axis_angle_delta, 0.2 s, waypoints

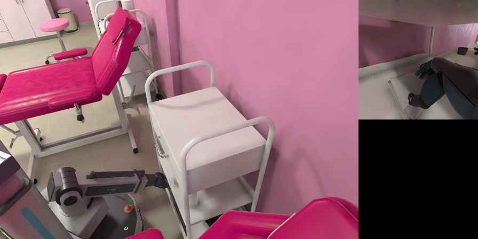R 503 -416 173, 58 -32 -75, -23 -95 22, 50, tips 15 15 122, 24 80 123, 6 80 123, -9 31 79, -19 32 71. Camera -300 -795 1453, 68 36 -63, 42 -90 -7

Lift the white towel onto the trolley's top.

position: 0.8 0.1 -0.4; rotation: 0.74 -0.44 0.51 6.9; gripper: 5.0; thumb: 0.0 0.0 0.0; index: 0.0 0.0 0.0; middle: 0.0 -0.1 0.0; ring: -0.1 0.0 0.0; little: 0.0 0.0 0.0
